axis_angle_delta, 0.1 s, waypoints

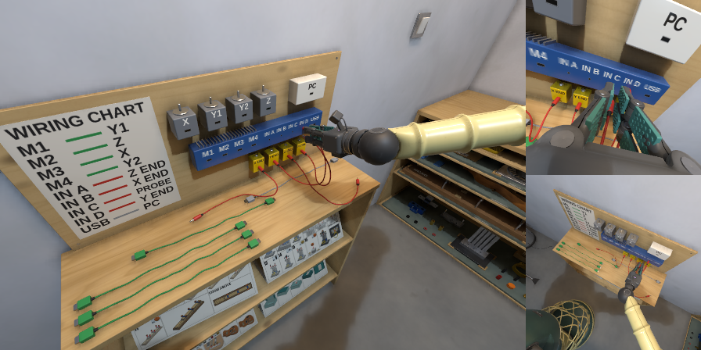R 738 -393 1010, 95 -2 -32, -2 -100 1, 11. Camera 278 96 1387, 64 -42 -64, -55 -84 1

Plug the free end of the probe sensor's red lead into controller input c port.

position: 1.2 0.7 -0.6; rotation: -0.08 -0.68 0.73 1.8; gripper: 0.0
